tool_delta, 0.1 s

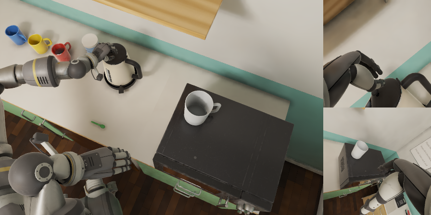R -141 624 96, 0 100 0, 93 0 36, 81, tips 13 -10 103, 18 89 104, 3 89 105, -11 90 102, -24 88 86. L -216 948 611, 34 86 37, -44 50 -75, 10, tips 12 -28 104, 18 -50 105, 3 -50 105, -11 -51 102, -23 -53 92. Camera 2134, -1 93 36, 100 1 0

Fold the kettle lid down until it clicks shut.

L469513514500500500501t500500500i500500500m500500500r500500500l500500500
